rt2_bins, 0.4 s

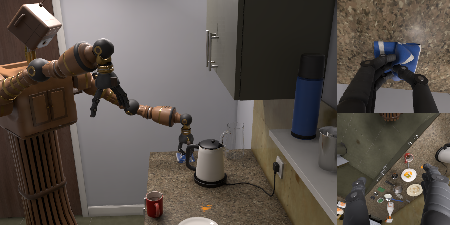R 681 2 556, 0 0 -100, 0 100 0, 126, tips 0 -75 145, 23 74 147, 0 74 147, -23 74 147. L 500 662 28, 0 0 -100, -67 -75 0, 0, tips 0 7 142, 23 -4 144, 0 -11 147, -23 -4 144. Camera 1717 -712 986, -66 67 -35, 72 70 -3

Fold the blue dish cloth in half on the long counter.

0 128 128 128 128 128 128 0 128 128 128 128 128 128 128 128 128 128 128 128 128 128 128 128 128 128 216 128 143 131 128 116 129 128 115 129 128 115 130
